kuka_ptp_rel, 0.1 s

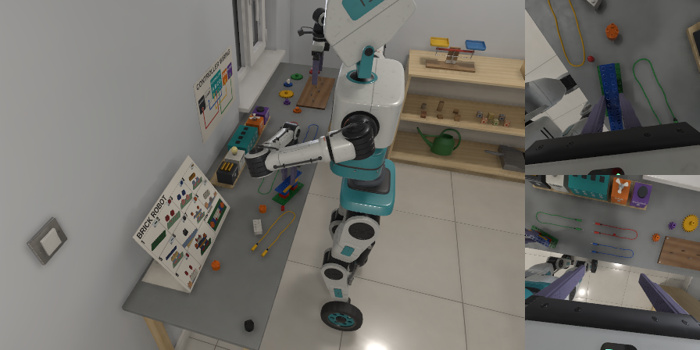R joints 94 97 -66 128 -72 112 -145, 269 -410 1095, 0 0 -100, 0 -100 0, 128. L joints 73 15 -106 111 67 -78 -12, 303 11 806, 1 0 -100, 92 -39 1, 31. Torso joints 404. Base. Camera 66 1165 1897, 22 -71 -67, -96 -27 -3

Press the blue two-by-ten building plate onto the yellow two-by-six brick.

R: PTP_REL {A1 -0.02, A2 -0.07, A3 -0.02, A4 -0.08, A5 -0.03, A6 0.01, A7 -0.01}
L: PTP_REL {A1 -0.22, A2 -0.09, A3 -0.14, A4 -0.33, A5 -0.18, A6 0.19, A7 -0.12}
L: GRIP(20.9)
